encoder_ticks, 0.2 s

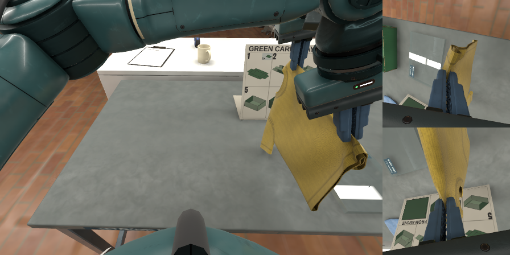R joints 117 34 -104 72 -84 105 -140, 549 -276 304, 6 -26 -96, 10 96 -26, 4. L joints 108 -11 -79 85 106 -69 93, 300 -247 303, -5 -50 -87, 9 86 -50, 3. Torso joints 378. Base. Head 0 43. Camera 112 0 491, 73 0 -69, 0 -100 0
3384,2432,866,2869,1096,3243,452,4,3282,1927,1148,3010,3255,1266,3102,3,378,0,0,2048,2047,2542

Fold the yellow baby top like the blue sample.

3370,2420,866,2895,1090,3225,488,2,3265,1965,1137,3064,3242,1278,3113,1,378,0,0,2048,2048,2542
